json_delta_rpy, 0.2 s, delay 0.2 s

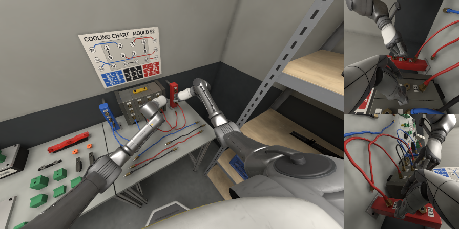R 788 -297 134, 68 11 -72, -15 99 1, 10, tips 17 32 122, 18 70 124, 7 47 80, -11 44 71. L 765 -144 158, 74 5 -67, -29 92 -25, 11, tips 17 -31 122, 18 -71 123, 7 -47 80, -11 -44 71. Base. Camera 133 -28 713, 65 -22 -73, -32 -95 0

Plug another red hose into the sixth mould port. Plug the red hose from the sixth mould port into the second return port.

{"right": {"position": {"x": -0.2, "y": -0.4, "z": -4.5}, "rotation": {"roll": 0.1, "pitch": -2.0, "yaw": 0.0}, "grip": 0.10}}
